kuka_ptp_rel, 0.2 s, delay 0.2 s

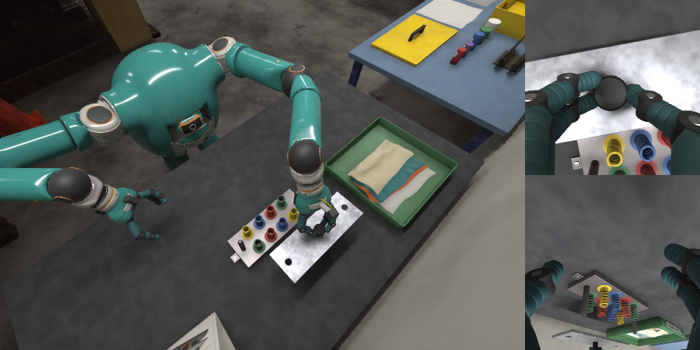R joints 96 111 -54 133 115 -67 -97, 406 -264 143, 22 31 -93, -82 57 0, 91, tips 0 -55 146, 12 54 147, -12 54 147. L joints 121 38 -72 59 -101 78 -54, 726 57 146, 42 -8 -90, -21 -98 -1, 21, tips 0 19 145, 12 -18 146, -12 -20 147. Torso joints 379. Base. Camera 810 -165 777, -42 30 -86, 64 77 -5

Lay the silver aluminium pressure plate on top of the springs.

R: GRIP(91.8)
L: PTP_REL {A1 0.19, A2 1.22, A3 -0.01, A4 5.86, A5 -0.41, A6 1.09, A7 4.74}
L: GRIP(6.3)
